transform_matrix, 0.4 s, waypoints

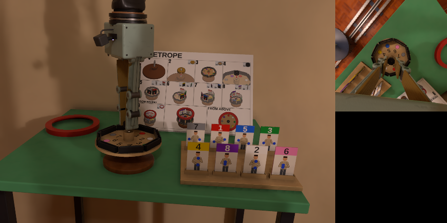R 643 561 127, 0 0 -100, 81 59 0, 27. Camera -74 413 377, 95 6 -30, 7 -100 3
matrix: -0.592 0.806 0.001 0.643 0.806 0.592 0.003 0.561 0.002 0.002 -1.000 0.127; gripper: 0.027

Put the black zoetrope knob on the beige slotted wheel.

matrix: 0.015 1.000 0.003 0.643 1.000 -0.015 0.002 0.561 0.002 0.003 -1.000 0.128; gripper: 0.021
